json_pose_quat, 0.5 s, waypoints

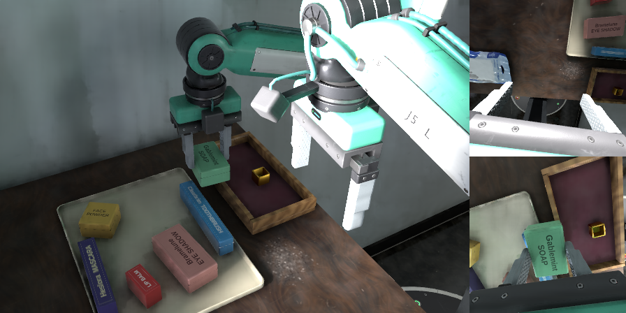R 473 -297 99, 0 0 -100, -100 0 0, 54. L 424 -9 240, 0 0 -100, 0 -100 0, 110. Camera 696 359 620, -31 -74 -60, -92 39 0
{"right": {"position": [0.473, -0.297, 0.099], "rotation": [0.001, -0.705, 0.709, 0.000], "gripper": 0.054}, "left": {"position": [0.424, -0.009, 0.240], "rotation": [0.001, -1.000, 0.000, 0.001], "gripper": 0.110}}

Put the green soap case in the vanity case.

{"right": {"position": [0.373, -0.250, 0.097], "rotation": [0.000, -0.735, 0.678, 0.002], "gripper": 0.044}, "left": {"rotation": [0.000, -1.000, 0.000, 0.000]}}
